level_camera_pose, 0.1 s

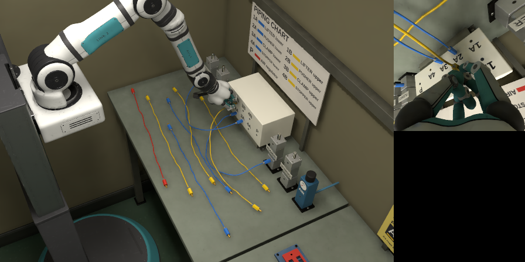R 139 1269 1349, 54 80 26, 72 -60 34, 23, tips 0 32 91, 10 -1 145, -3 -10 124, 8 -14 107, -10 -1 145. Base. Camera 1398, 0 73 68, 100 0 0
R535817587554580526572440534023t500500500i500500500m500500500r500500500l500500500 B500500500

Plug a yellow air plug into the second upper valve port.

R536817588554580526572440534030t500496509i487502492m491494487r505498487l513501493
